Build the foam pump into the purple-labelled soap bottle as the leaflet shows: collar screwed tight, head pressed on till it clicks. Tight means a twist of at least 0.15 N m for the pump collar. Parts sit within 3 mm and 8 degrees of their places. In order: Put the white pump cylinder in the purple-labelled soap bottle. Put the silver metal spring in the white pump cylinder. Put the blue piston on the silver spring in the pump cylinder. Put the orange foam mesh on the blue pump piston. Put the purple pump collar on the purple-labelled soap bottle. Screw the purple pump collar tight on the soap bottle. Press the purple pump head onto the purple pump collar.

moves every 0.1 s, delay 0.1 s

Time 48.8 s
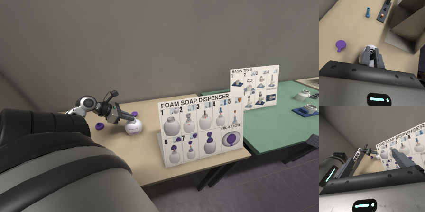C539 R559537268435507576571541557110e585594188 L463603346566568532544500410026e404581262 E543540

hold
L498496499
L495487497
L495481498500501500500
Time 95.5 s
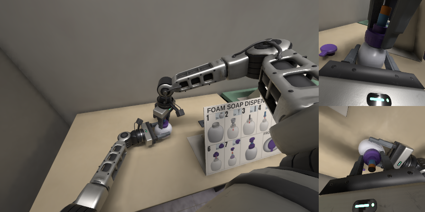C541 R504607334500600500442499418047e570524323 L508618336591510541541500409065e449595245 E475541

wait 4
R501500499
hold
hold
hold
R500500500500512499500
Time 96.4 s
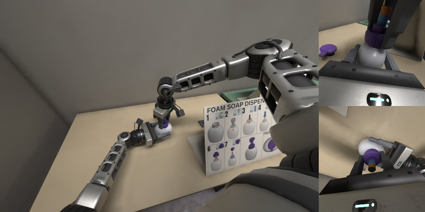C541 R504607334499600500442500419047e570524323 L509618336591510540541500409065e449595245 E475541

R500500500500526499500
R500500500500540500500e499496500
R501500500500549500500
R501500500500553500500
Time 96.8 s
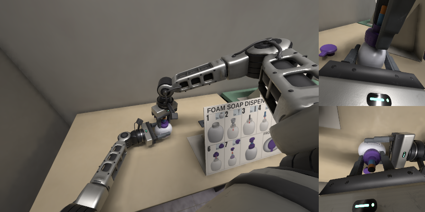C541 R504607334499600500412499452047e570524323 L509618336591510541541500409065e449595245 E475541

R501501500500554499500
R501501500499554499500e499498500
R501501500499555499500
R501500500499555499500
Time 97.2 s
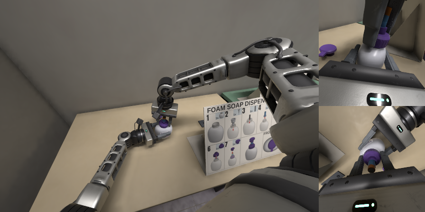C541 R504607334499600500404499529047e570523323 L509618336591510540541500409065e449594245 E475541

R502500500499554499500
R502501500499554499500e500497500
R502501499499555499500
R502500499499555499500
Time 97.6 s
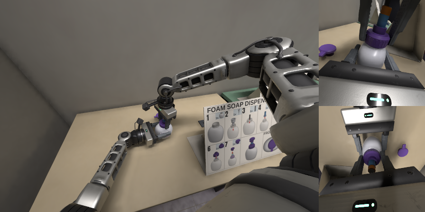C541 R504608334498600500455499589047e570523323 L509618336591510540541499409065e449595245 E475541

R502500499499554499500
R502501499498554499500e499497500
R502501498498554499500
R502500498498555499500
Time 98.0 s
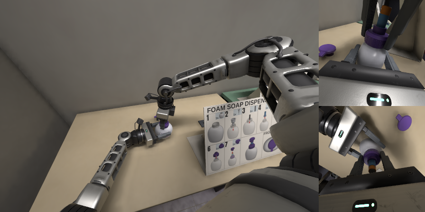C541 R504608334498600501534499594047e570523323 L509618336591510540540500409065e449595245 E475541

R502500498498555500500
R502501498498554500500
R501501497498554500500e499497500
R501500497498554500500
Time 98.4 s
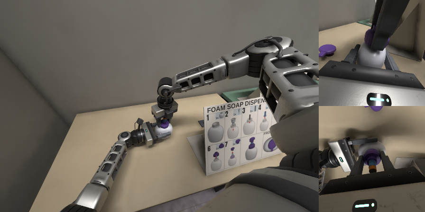C541 R504608334499600502592500540047e570523323 L509618336591510540540500408065e449595245 E475541

R501500497498554500500
R501500497498555500500
R501500498499553500500
R500500498499541500500e500497500
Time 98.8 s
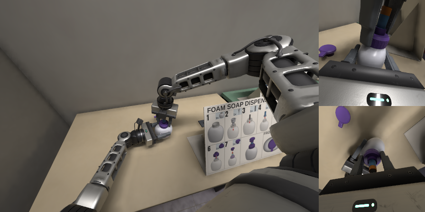C541 R504608334500600501592501461047e569522323 L509618336591510540540501408066e449595245 E475541

R500500498499528500500
R500500498499518500500
R500500498499511500500
hold
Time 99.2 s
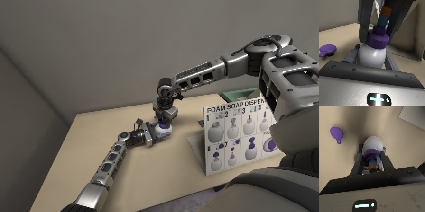C541 R504608334500600501570501429047e569522323 L509618336591510540540500408066e449595245 E475541

R500500498
hold
hold
R501500498499506499500
R501500498499512499500
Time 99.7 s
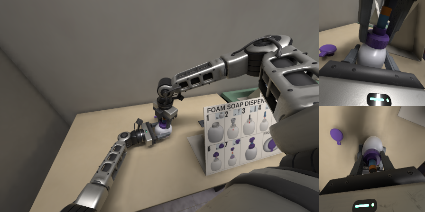C541 R504608334500600501569501427047e569522323 L509618336591510540540500408066e449595245 E475541

R500500498499518499500
R500500498499522500500
R500500498499520500500
R501500498499515500500
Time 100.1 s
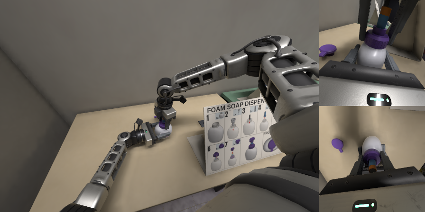C541 R504608334500600501544501410047e569523323 L508618336591509540540500408066e449595245 E475541

R500500498499509500500
R501500499
hold
R501500499499502499500
hold
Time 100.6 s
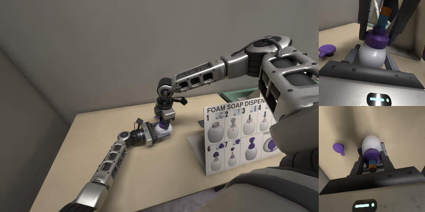C541 R504608334500600501538501408047e569523323 L509618336592510539539500408066e449594245 E475541

hold
R501500499499502499524 L499501502500498500540
R501499499 L498500501500498500540
R500490500499501500500 L491499497500498500536
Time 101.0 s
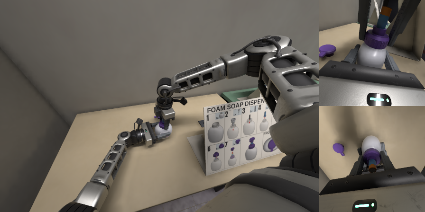C541 R504608334500600500537500407062e569523323 L508618336592510539539500408074e449594246 E475541

R500480500e504488497 L482499492
R500473500 L474498489
R499469500 L471497488
R499468501500499500500 L470497488499500501500
